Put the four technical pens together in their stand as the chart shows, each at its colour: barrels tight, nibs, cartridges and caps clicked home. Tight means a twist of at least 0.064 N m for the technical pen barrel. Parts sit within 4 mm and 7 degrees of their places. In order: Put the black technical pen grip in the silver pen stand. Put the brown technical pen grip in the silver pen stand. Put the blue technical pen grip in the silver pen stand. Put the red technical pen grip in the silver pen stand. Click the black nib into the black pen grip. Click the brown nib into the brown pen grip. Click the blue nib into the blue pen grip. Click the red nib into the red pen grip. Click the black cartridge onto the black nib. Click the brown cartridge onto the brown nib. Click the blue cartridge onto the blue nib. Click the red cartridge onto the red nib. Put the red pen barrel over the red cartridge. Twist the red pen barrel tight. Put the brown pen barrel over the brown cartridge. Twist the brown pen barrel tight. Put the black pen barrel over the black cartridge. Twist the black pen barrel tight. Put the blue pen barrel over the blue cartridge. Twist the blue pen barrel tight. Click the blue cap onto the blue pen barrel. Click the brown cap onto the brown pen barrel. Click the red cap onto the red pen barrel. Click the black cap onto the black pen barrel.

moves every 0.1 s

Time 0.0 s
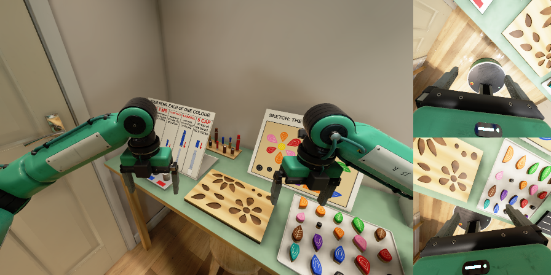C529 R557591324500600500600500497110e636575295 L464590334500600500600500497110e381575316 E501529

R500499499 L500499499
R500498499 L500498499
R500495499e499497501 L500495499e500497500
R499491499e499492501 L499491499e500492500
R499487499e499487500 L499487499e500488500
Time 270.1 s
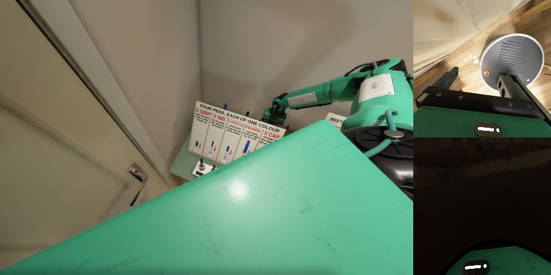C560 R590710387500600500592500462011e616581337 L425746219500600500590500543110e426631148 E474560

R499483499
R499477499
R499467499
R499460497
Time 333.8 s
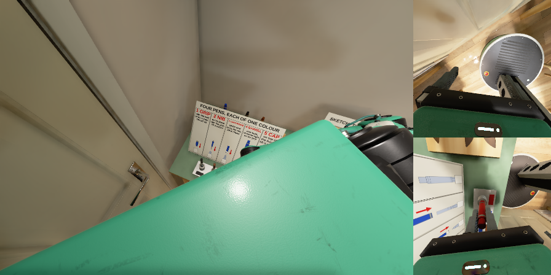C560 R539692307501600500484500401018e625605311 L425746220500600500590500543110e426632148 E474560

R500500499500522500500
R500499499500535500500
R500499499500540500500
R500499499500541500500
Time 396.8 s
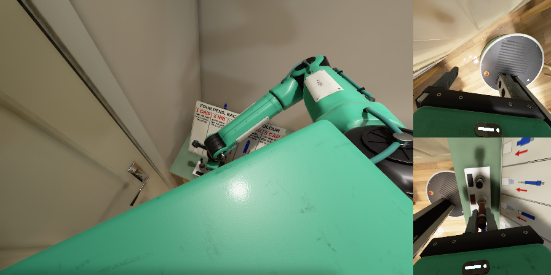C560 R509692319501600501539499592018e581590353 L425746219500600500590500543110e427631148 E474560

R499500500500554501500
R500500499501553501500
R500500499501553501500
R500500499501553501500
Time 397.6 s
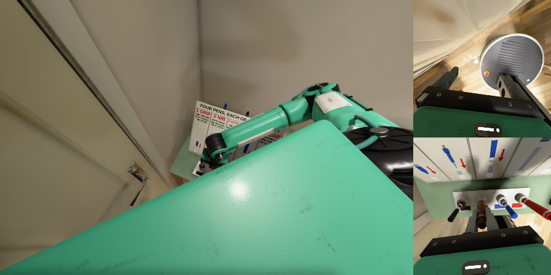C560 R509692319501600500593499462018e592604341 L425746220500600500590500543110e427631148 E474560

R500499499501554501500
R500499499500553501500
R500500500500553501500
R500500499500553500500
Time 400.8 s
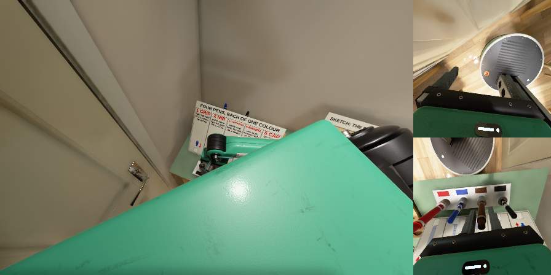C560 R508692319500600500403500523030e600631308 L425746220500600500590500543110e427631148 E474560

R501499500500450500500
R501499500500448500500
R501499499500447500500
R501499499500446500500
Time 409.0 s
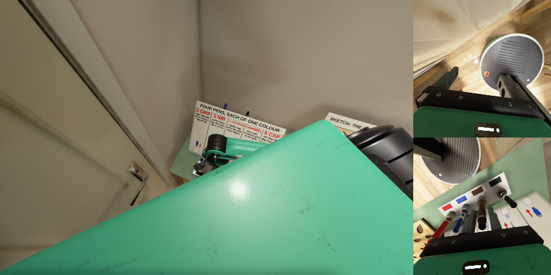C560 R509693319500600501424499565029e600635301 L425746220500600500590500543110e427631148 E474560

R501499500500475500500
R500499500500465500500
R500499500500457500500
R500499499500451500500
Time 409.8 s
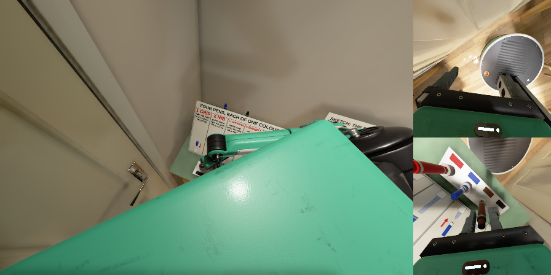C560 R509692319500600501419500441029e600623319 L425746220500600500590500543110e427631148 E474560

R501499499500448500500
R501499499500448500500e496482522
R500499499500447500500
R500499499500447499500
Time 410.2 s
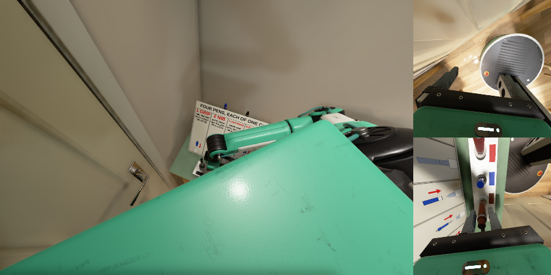C560 R509692320500600501483501401029e599617328 L425746220500600500590500543110e427631148 E474560

R500499499500448499500
R500499499500447500500
R501499499499447500500
R501499499499447499500
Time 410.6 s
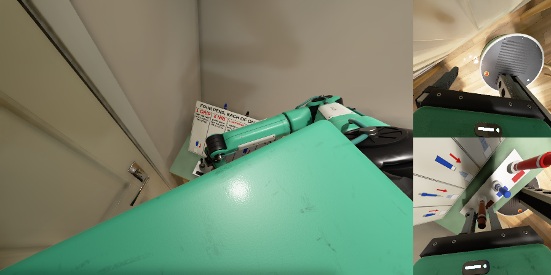C560 R509692319500600500556500417029e596611335 L425746220500600500590500543110e427631148 E474560

R500499499500447500500
R500499499500447500500
R501499499500447500500
R500499499500447499500e488483517
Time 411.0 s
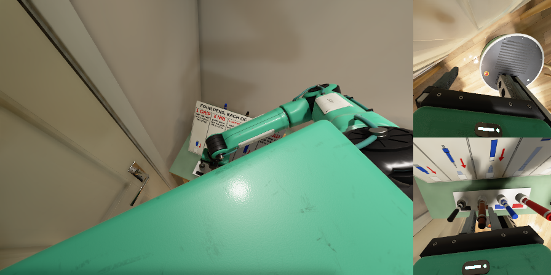C560 R509692319500600501598500481029e593605341 L425746220500600500590500543110e427631148 E474560

R500499499500448499500e487483517
R500499500500447500500e487483516
R501500499499447500500
R501499499500447499500
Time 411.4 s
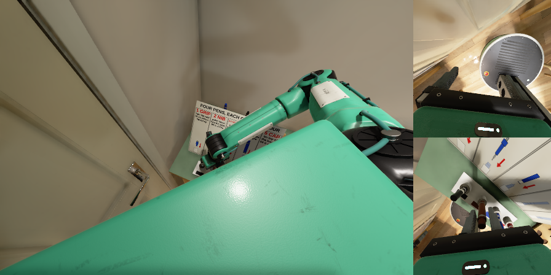C560 R509692319500600501589500546029e588597347 L425746219500600500590500543110e427631148 E474560

R500499499500447499500
R500499499500447500500
R500500500500447500500
R500500499500448499500
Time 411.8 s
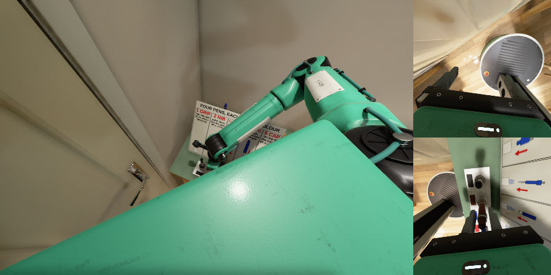C560 R509692319500600501522499598029e581590353 L425746219500600500590500543110e427631148 E474560

R500499499500451499500
R500499499500457500500e480481511
R501499499500466500500
R500499499500476500500
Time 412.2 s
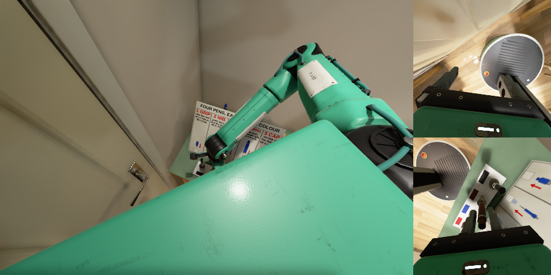C560 R509693319500600501465499594029e574583357 L425746219500600500590500543110e427631148 E474560

R500499499500486500500
R501499499500494500500
hold
hold
hold
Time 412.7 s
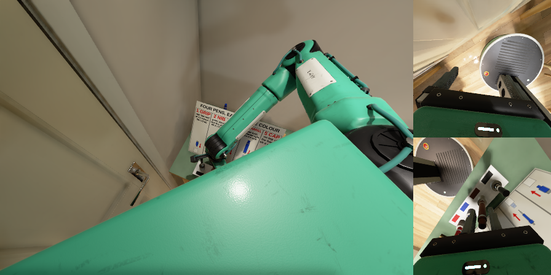C560 R509693319500600501457499590029e572582358 L425746219500600500590500543110e427631148 E474560

hold
R500500499500500500471
hold
R500499499
hold
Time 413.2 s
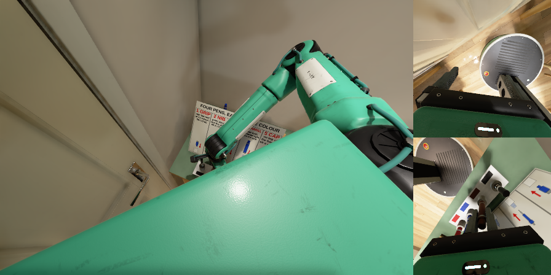C560 R509693319500600500457499590018e572582358 L425746219500600500590500543110e427631148 E474560

R500499500500505500500
R500499500500515500500
R500499500500526500500
R500500499501536500500
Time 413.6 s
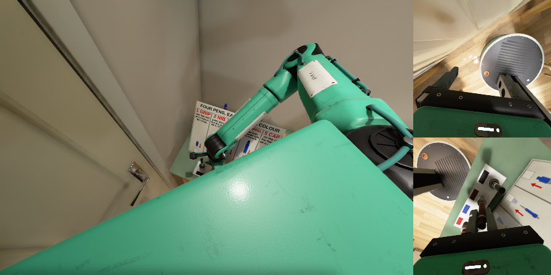C560 R509693319500600500476500597018e574584357 L426746219500600500590500543110e427631148 E474560

R500500499501544500500
R500499499500550501500
R500499499500553501500
R500499499500555501500
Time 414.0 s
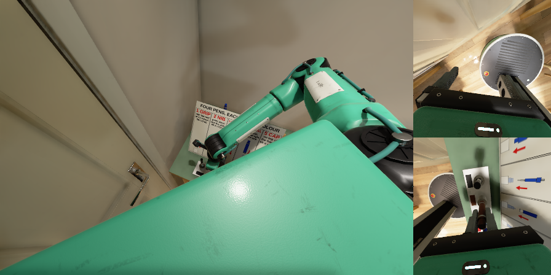C560 R508693319500600501544499590018e582592352 L425746219500600500590500543110e427631148 E474560

R500499499500555501500
R500500499500554501500
R500500499500555500500
R500500499500555500500
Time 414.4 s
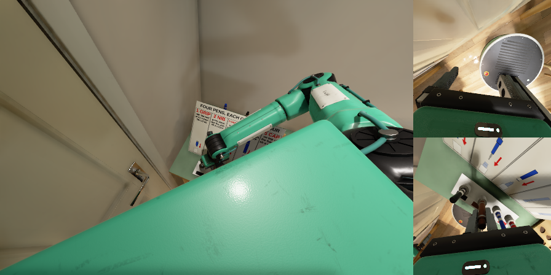C560 R508693319501600500595499531018e589600346 L425746220500600500590500543110e427631148 E474560

R501500499500550501500e510513488
R501500499501540501500
R501500499500533500500
R500500499500530500500
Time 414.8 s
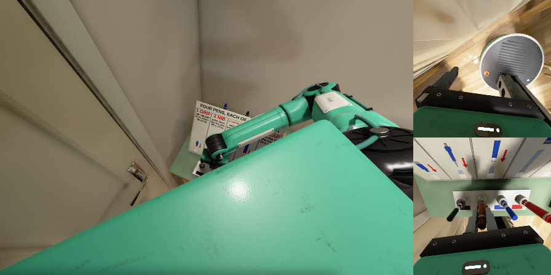C560 R509692320500600500595500470018e592604341 L425746220500600500590500543110e427631148 E474560

R500500499500530500500
R500499499500530500500
R501499499500530501500
R501499499500530501500
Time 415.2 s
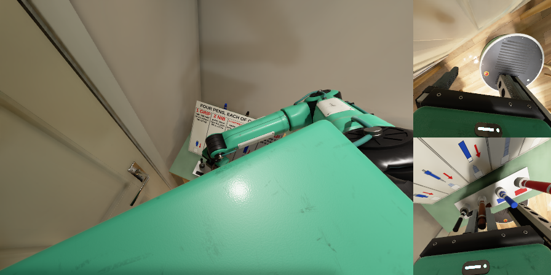C560 R509692320500600500573500432018e595608337 L425746219500600500590500543110e427631148 E474560

R500499499500530500500
R500500500500529499500
R500500500501530500500
R500500500501530500500
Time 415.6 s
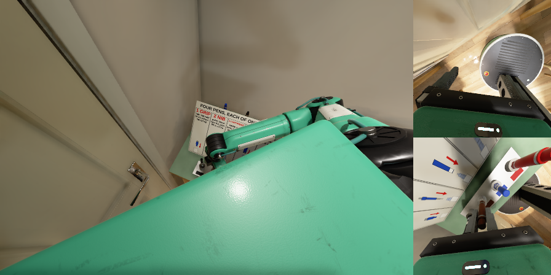C560 R509692320501600499543499410018e597612333 L425746220500600500590500543110e427631148 E474560

R500500500501530500500
R500500500500529500500
R500499500501530501500e503506492
R500499499501530501500
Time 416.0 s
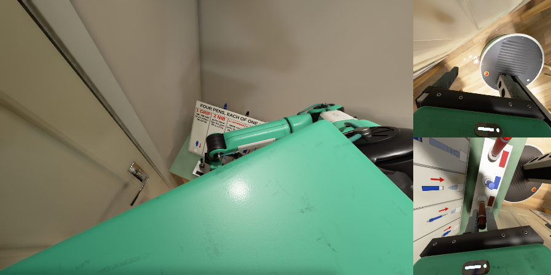C560 R509693320500600499494499400018e598615330 L425746220500600500590500543110e427631148 E474560

R500499499501530500500
R500499499501530500500
R500499499501530500500
R500499500500530501500
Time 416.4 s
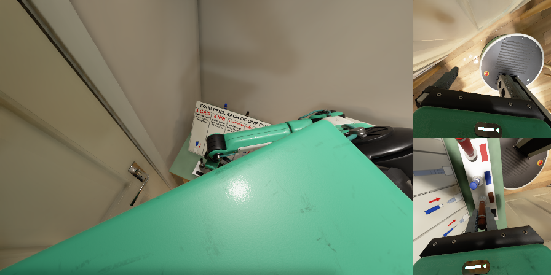C560 R509693320500600500453500412018e599619325 L425746220500600500590500543110e427631148 E474560

R500499499500496500500
hold
hold
hold
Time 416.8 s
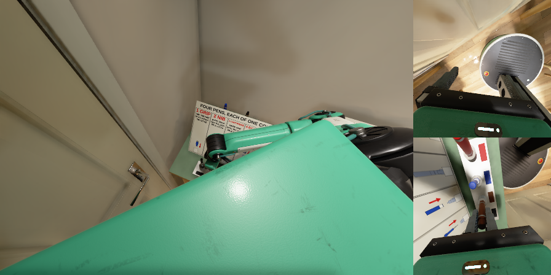C560 R509693320500600500456500410018e599619325 L425746220500600500590500543110e427631148 E474560

hold
R501499499500503500500
R501499499500506500500
R501500499500507500500
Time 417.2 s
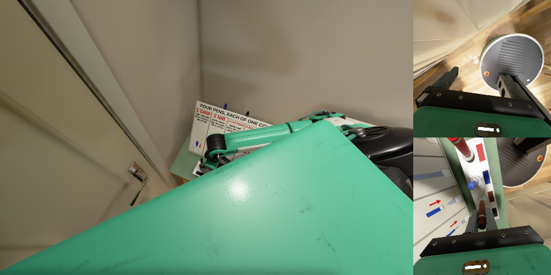C560 R509692320500600500451500413018e599619325 L425746220500600500590500543110e427631148 E474560

R501500499500507500500
R501499499500506500500
R501499499500505500500
R501499499500505499500
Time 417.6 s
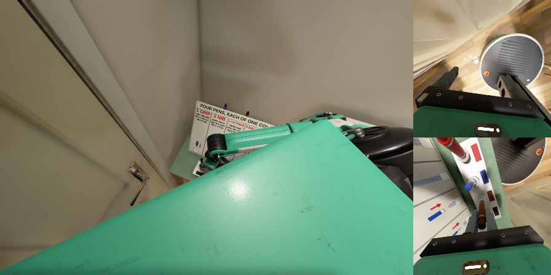C560 R509693320500600500444500417018e600620324 L425746220500600500590500543110e427631148 E474560

R501499499500506499500
R501499499500506500500
R500499499500499500500
hold
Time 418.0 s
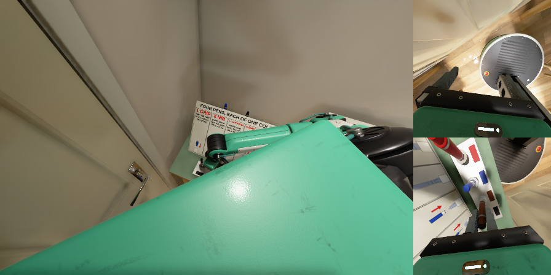C560 R509693320500600500442500419018e600620323 L425746220500600500590500543110e427631148 E474560

hold
hold
hold
R500499499500500500516
hold
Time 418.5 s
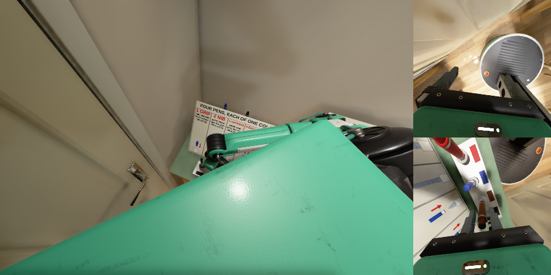C560 R509693320500600499442500419034e599620324 L425746220500600500590500543110e427631148 E474560

R501494499
R501487499
R500478499
R500470500500499500500
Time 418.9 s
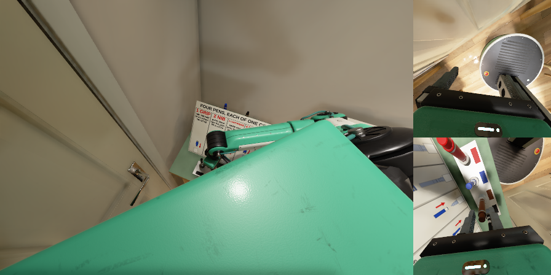C560 R509686320500600499442500418034e600619325 L425746220500600500590500543110e427631148 E474560

R503460504500496500500
R508454510500493500503
R512458518500488500500
R516465525500484500496
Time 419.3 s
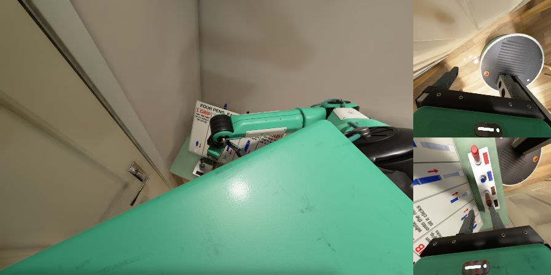C560 R512669325500600500453500411037e604610330 L425746220500600500590500543110e427631148 E474560

R517470528500482500500
R518471529500482500500
R517474527500482500500
R517476527500481500500
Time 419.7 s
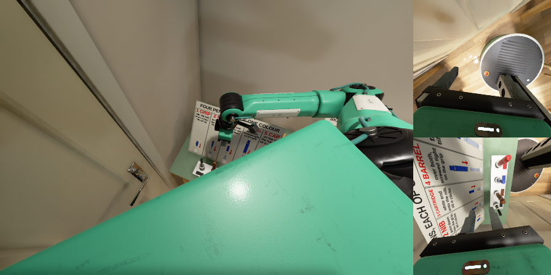C560 R519659336500600500475500403033e611598333 L425746219500600500590500543110e427631148 E474560

R516478526500481500500
R515480525500482500500
R514483524500482500500
R513486523500482500500
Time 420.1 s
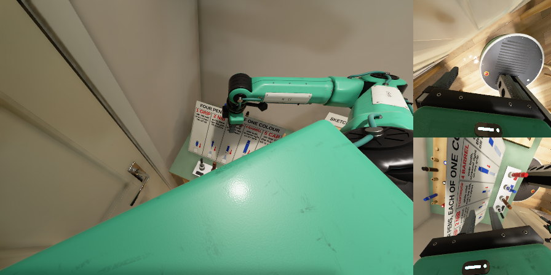C560 R526650348500600499506499400033e617588333 L425746219500600500590500543110e427631148 E474560

R512488521500482500500
R512489520501482499500
R512490520501482499500
R512491521500482500500
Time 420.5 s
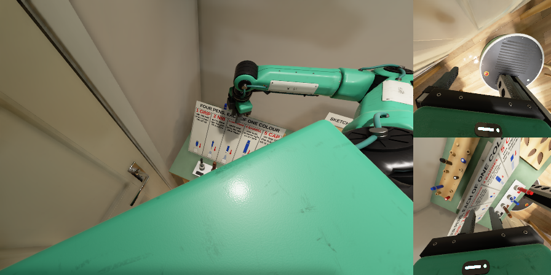C560 R531646358501600500532500405033e620583333 L425746219500600500590500543110e427631148 E474560

R513492521500482500500
R514493521501481500500
R515494523501481499500
R516496525500482499500
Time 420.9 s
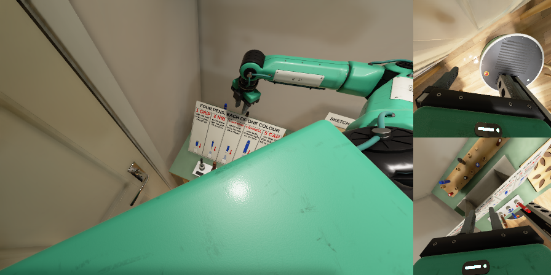C560 R537643367501600500556500417033e622579332 L425746220500600500590500543110e426631148 E474560

R517500527500482499500
R519503527501482500500
R520506528501482500500
R522509529501482499500
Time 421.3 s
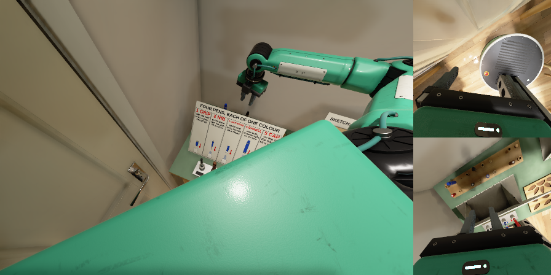C560 R545645380501600501576500435033e623577331 L425746219500600500590500543110e426631148 E474560

R522513530501481499500
R523518532501481499500
R522526532501483500500
R520534531502486500500
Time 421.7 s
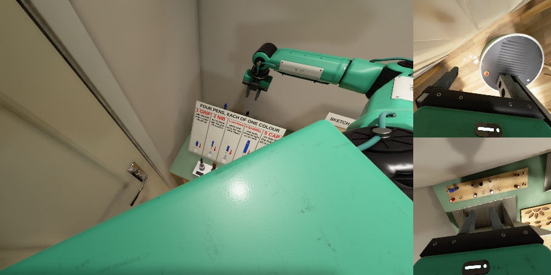C560 R555655393501600502590500456033e622578332 L425746219500600500590500543110e426631148 E474560

R516542526502491500500
R511548519501496500500e485517508
R506551512
R503550507
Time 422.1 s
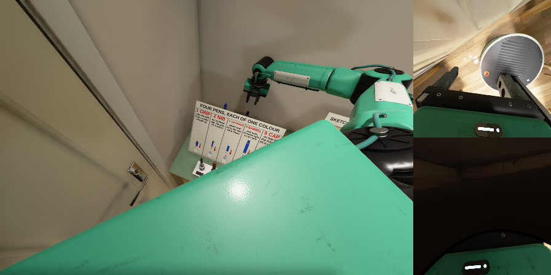C560 R559675401501600503592500462033e617585334 L425746219500600500590500543110e426631148 E474560

R501543502
R500533500501500499500
R500523499
R499516498
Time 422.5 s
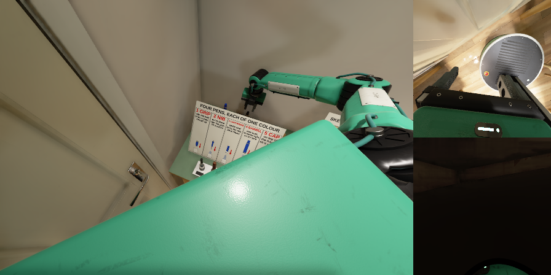C560 R560689402502600503592500462033e612592335 L425746219500600500590500543110e426631148 E474560

R499509498
R499505499
hold
hold
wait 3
